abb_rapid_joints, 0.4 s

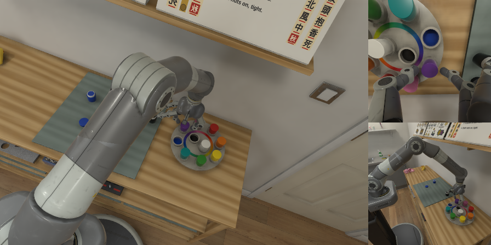R joints 18 51 0 82 -15 55 -117, 671 -197 69, 0 -1 -100, 9 100 -1, 52, tips 0 -39 175, 30 125 157, 0 36 178, -30 125 157. Torso joints 804. Base. Camera 85 -201 926, 57 1 -82, 29 -94 19
MoveAbsJ [17.7,50.8,0.0,81.9,-15.0,54.9,-116.5], vmax, fine, tool0;
g_MoveTo 51.5;
Set_thumb [0.0,-38.7,175.5];
Set_index [30.3,124.6,157.1];
Set_middle [0.0,36.1,177.8];
Set_ring [-30.3,124.9,156.7];
Set_torso [804.4];
Set_base [0.0,0.0,0.0];

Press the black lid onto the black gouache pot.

MoveAbsJ [16.7,47.8,0.1,81.5,-16.4,58.9,-117.1], vmax, fine, tool0;
g_MoveTo 51.7;
Set_thumb [0.0,-38.9,175.4];
Set_index [30.3,124.1,157.5];
Set_ring [-30.3,124.5,156.7];
